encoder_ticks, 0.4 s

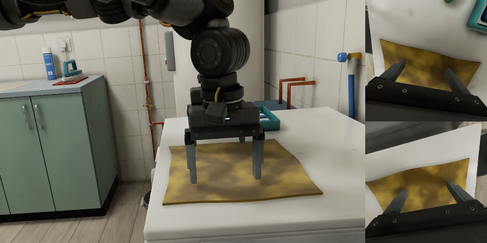R joints 94 -4 -124 46 -67 26 54, 653 -93 28, 0 0 -100, -100 0 0, 100. L joints 93 -9 -127 38 -67 30 52, 661 80 30, 0 0 -100, 100 1 0, 100. Torso joints 729. Camera 594 -565 266, -2 96 -28, 100 0 -7
3119,2001,639,2571,1289,2348,2665,100,3107,1951,607,2483,1281,2392,2642,100,729

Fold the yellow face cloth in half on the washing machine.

3093,1930,537,2405,1303,2469,2609,100,3087,1899,511,2371,1302,2495,2619,100,729
